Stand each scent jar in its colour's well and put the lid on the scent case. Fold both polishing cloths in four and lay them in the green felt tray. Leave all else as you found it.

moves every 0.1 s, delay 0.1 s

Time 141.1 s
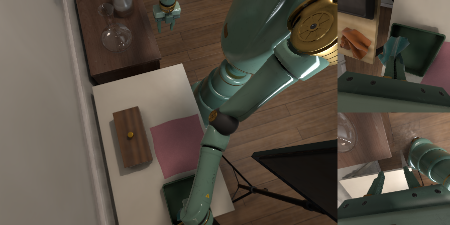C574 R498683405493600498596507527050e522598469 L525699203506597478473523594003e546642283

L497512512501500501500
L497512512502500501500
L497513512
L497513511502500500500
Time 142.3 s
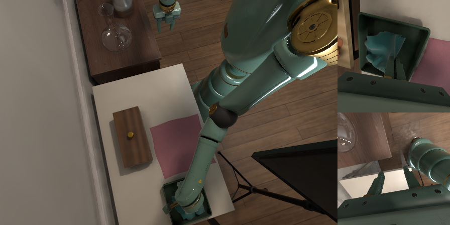C574 R498683405493600498596507527050e522598469 L520716218503599488473512596003e548645289

L497512511504500501500
L497511512504500501500
L497510512504500502500
L497509511504500502500
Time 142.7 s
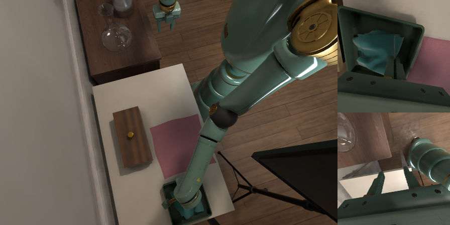C574 R498683405493600498596507527050e522598469 L519721223501600494473506596003e548645289

L498507510504500501500
L498505508504500501500
L499504506503500501500
L500502503
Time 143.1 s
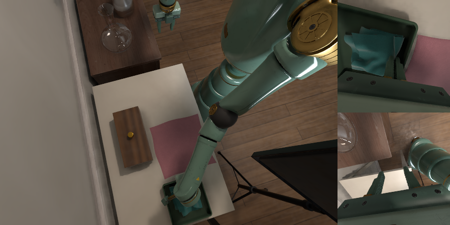C574 R498683405493600498596507527050e522598469 L518724227500600500473500596003e548645289

hold
hold
hold
L500501500500500500507
L500502499500500500517
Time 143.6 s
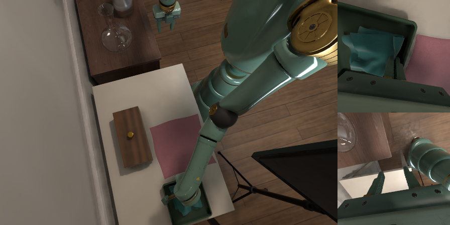C574 R498683405493600498596507527050e522598469 L518724227500600500473500596008e548645289

L501501498
L501499497
L501494498
L501490499
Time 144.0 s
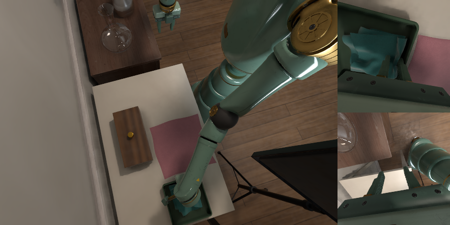C574 R498683405493600498596507527050e522598469 L518724226500600500473500596020e548645288

L501484500
L500479499
L499475497
L500473495
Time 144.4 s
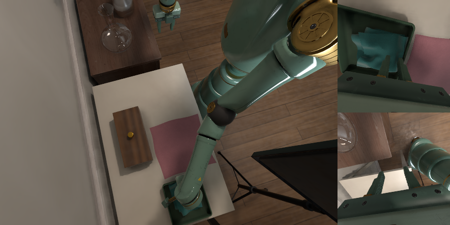C574 R498683405493600498596507527050e522598469 L518715225500600500473500596020e545644291

L500476494
L499481494
L499488496
hold
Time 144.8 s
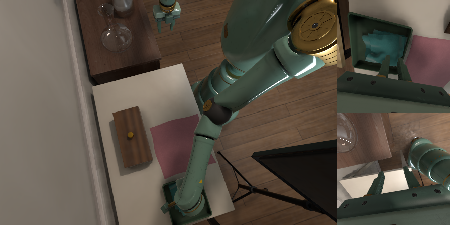C574 R498683405493600498596507527050e522598469 L518707223500600500473500596020e542642291

hold
hold
L502504501500500500504
L503509501500500500512
L505514501
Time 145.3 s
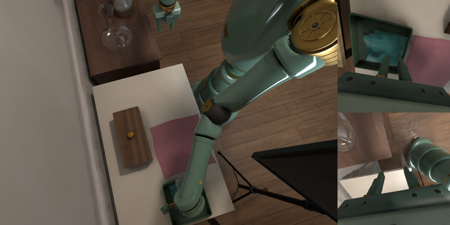C574 R498683405493600498596507527050e522598469 L518708223500600500473500596032e543643291

L506517501500500500508
L507519502
L507518502500500500504
L505513501
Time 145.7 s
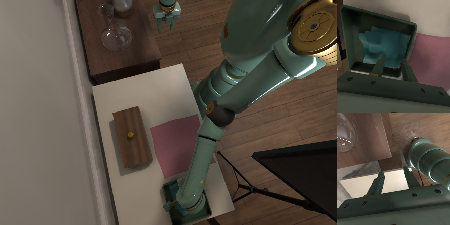C574 R498683405493600498596507527050e522598469 L521716224500600500473500596044e547645289

L503509501
hold
L501501500
hold
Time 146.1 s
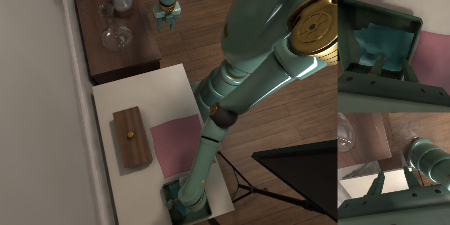C574 R498683405493600498596507527050e522598469 L522719224500600500473500596044e548645289

hold
L500504499
L500509498
L501511498
L501509499
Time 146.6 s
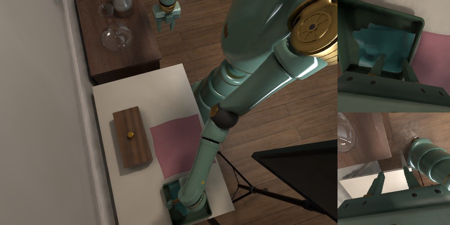C574 R498683405493600498596507527050e522598469 L522722224500600500473500596044e549645287

L500508500
L500507501
L500505500
L500503500
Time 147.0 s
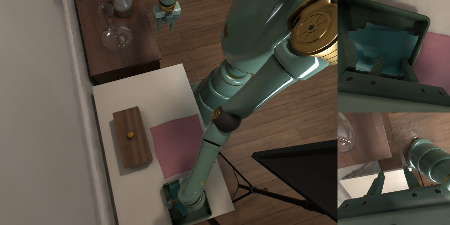C574 R498683405493600498596507527050e522598469 L522726224500600500473500596044e550645285

hold
hold
hold
hold
L501502500
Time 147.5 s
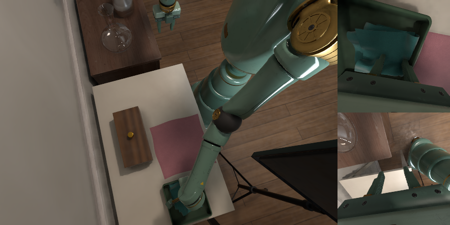C574 R498683405493600498596507527050e522598469 L522726224500600500473500596044e550645285

L501503500
hold
hold
L500501500
L500502500500500500493
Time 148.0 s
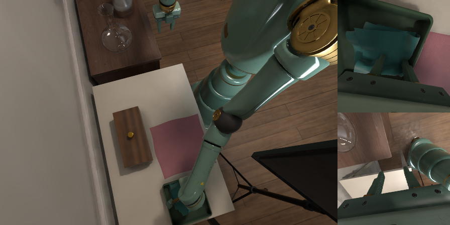C574 R498683405493600498596507527050e522598469 L522727224500600500473500596044e551645284

L500502500
hold
hold
L500500500500500500493
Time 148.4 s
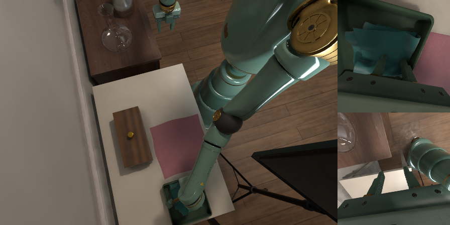C574 R498683405493600498596507527050e522598469 L522727224500600500473500596037e551645284

hold
hold
hold
L500500500500500500493
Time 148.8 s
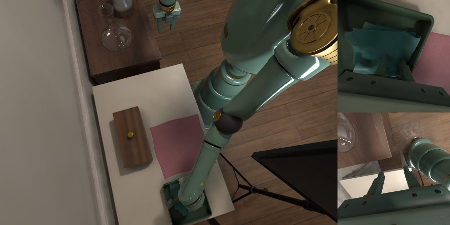C574 R498683405493600498596507527050e522598469 L522728224500600500473500596030e551645283

hold
hold
hold
L501500500500500500493
hold
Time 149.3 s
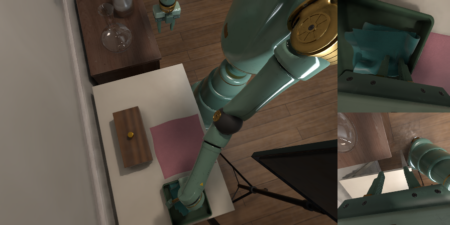C574 R498683405493600498596507527050e522598469 L522728224500600500473500596016e551645283

L500500500500500500493
hold
hold
L501499500500500500497
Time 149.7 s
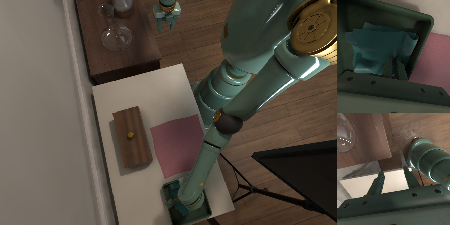C574 R498683405493600498596507527050e522598469 L522728224500600500473500596009e551644283

hold
hold
L500500500500500500495
L500500500
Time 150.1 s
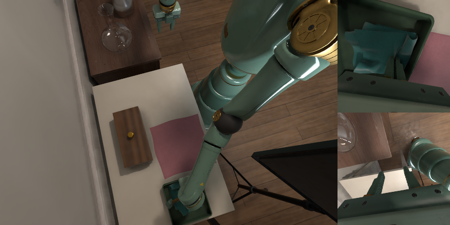C574 R498683405493600498596507527050e522598469 L522728224500600500473500596002e551645283

hold
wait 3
L501497500500500500514
L501494500500500500528
L500493499
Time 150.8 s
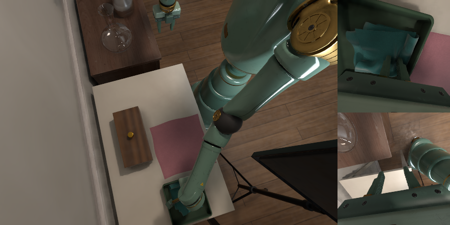C574 R498683405493600498596507527050e522598469 L522726224500600500473500596030e551645284

L500493499500500500522
L501494499
L500496499
L500499499
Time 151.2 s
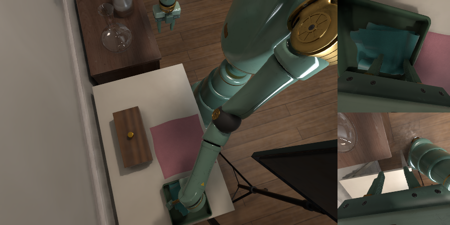C574 R498683405493600498596507527050e522598469 L522724223500600500473500596052e550645285

L500502499
L501505500
L501507500
L500507501
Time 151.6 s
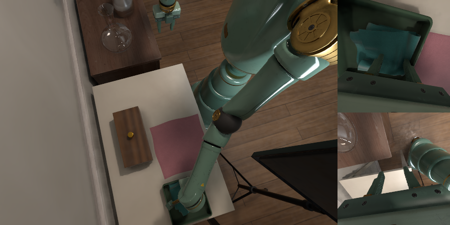C574 R498683405493600498596507527050e522598469 L522726223500600501473500596052e551644283

L500506500
L501505500
L500504500
hold
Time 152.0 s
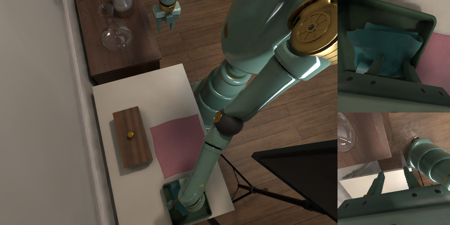C574 R498683405493600498596507527050e522598469 L522728223500600501473499596052e551644282

hold
hold
L500503501501500501500
L500503501503500502500
hold
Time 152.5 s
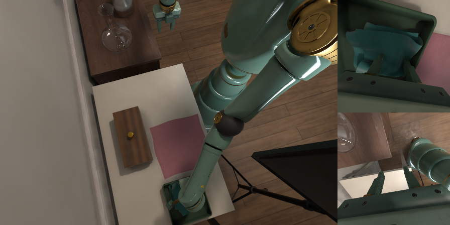C574 R498683406493600498596507527050e522598469 L522728223499600502473497596052e551643281

hold
L500503501501500500492
hold
hold
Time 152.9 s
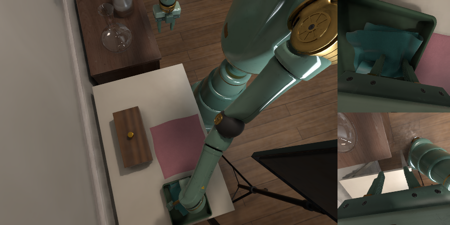C574 R498683405493600498596507527050e522598469 L522728222499600503473497596044e551643280

hold
L500503502501500500493
hold
hold
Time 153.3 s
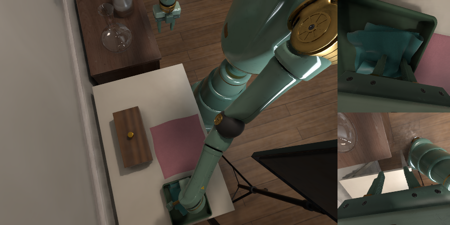C574 R498683405493600498596507527050e522598469 L522728222499600503473497596037e551643280

hold
L500503502501500501493
hold
L500503502501500500500
hold
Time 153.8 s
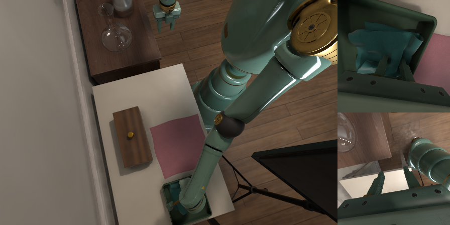C574 R498683405493600498596507527050e522598469 L522728222499600503473497596031e551643280

L500503502501500500492
hold
hold
hold
L500503502501500500493
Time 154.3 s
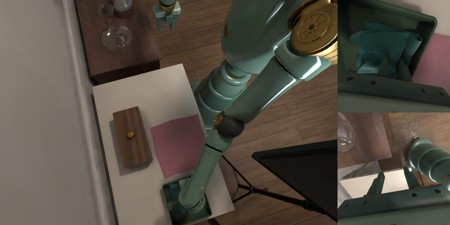C574 R498683405493600498596507527050e522598469 L522728222499600503473497596023e551643280

hold
hold
hold
L500503502501500501493
hold
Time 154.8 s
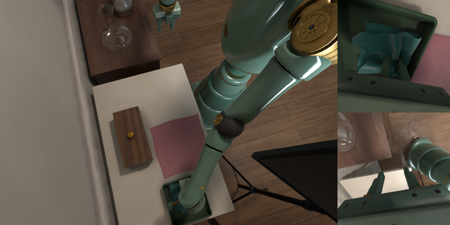C574 R498683405493600498596507527050e522598469 L522728222499600503472497596011e551643280

hold
hold
L501503502501501500496
hold
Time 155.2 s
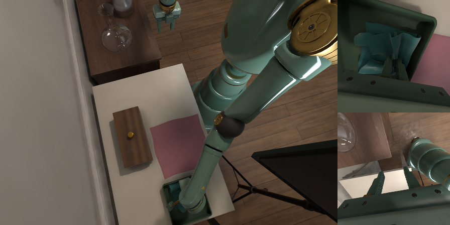C574 R498683405493600498596507527050e522598469 L522728223499600503473497596005e551643280

hold
hold
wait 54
L500497501500500499500
L500491500499500499500
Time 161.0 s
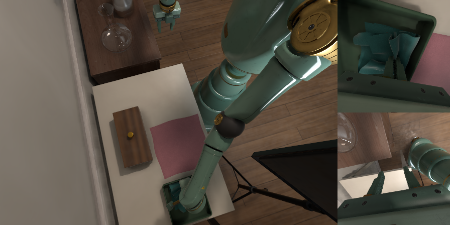C574 R498683405493600498596507527050e522598469 L522727223499600503473497596005e551643281

L501483498498500500495
L501478498498500500500
L501477496498500499500
L501478494497500498500
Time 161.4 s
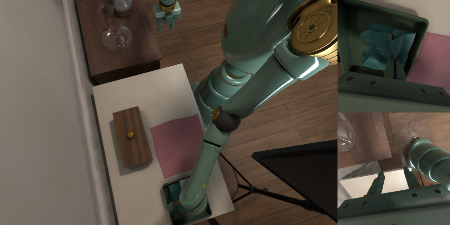C574 R498683405493600498596507527050e522598469 L522719222500600500473500596004e549645286

L502480491495500498500
L503481489494500498500
L503482487493500498500
L503482486493500498500
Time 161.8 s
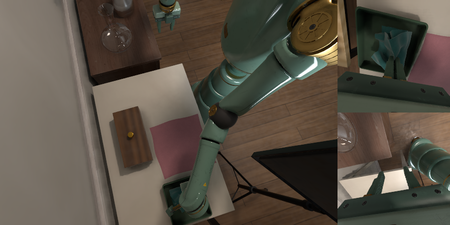C574 R498683405493600498596507527050e522598469 L523710217503600491473509596004e547645288

L503482486493500498500
L502483486493500498500
L502485488494500498500
L503486489494499499500
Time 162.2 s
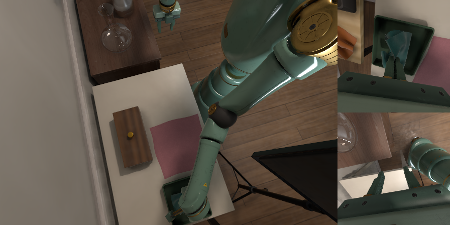C574 R498683405493600498596507527050e522598469 L524703211506598482474519595004e547644288

L502489491495500499500
L502492494497500499500
L501495497
hold
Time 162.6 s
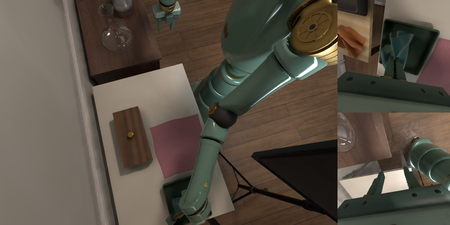C574 R498683405493600498596507527050e522598469 L525700208507597477473524593003e547644288

hold
hold
L501500500
hold
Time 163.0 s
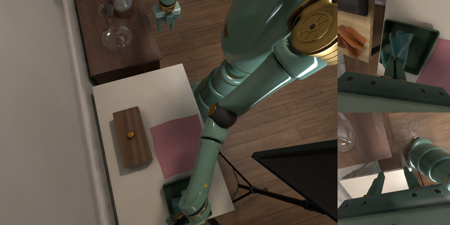C574 R498683405493600498596507527050e522598469 L525700208507597477473524593003e547644288

hold
hold
hold
hold
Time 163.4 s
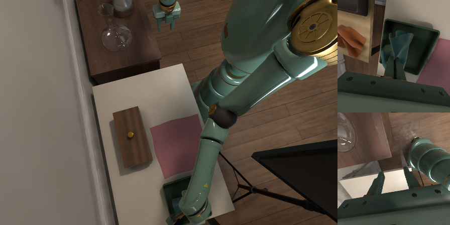C574 R498683405493600498596507527050e522598469 L525700208507597477473524593003e547644288

hold
hold
hold
hold
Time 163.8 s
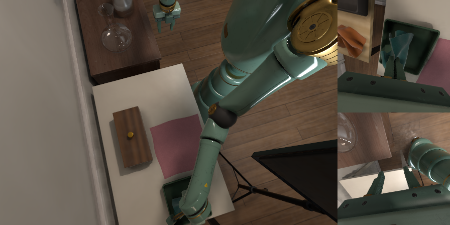C574 R498683405493600498596507527050e522598469 L525700208507597477473524593003e547644288

hold
L500494499498500500500
L501488497497500499500
L502483495497500499500
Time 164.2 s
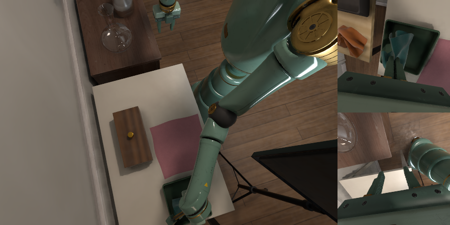C574 R498683405493600498596507527050e522598469 L525697207507597475474526593003e547645289

L502481493496500499500
L502483490494500498500
L503487486493500498500
L505491482493500498500
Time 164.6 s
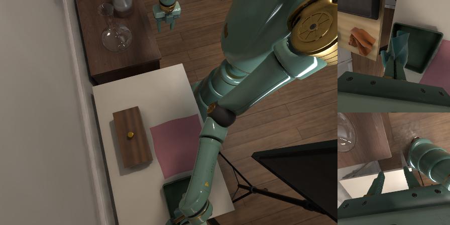C574 R498683405493600498596507527050e522598469 L526690203509594467474534591003e547644288

L506494480492500498500
L505495481492500498500
L505496483494500498500
L504496487495500499500
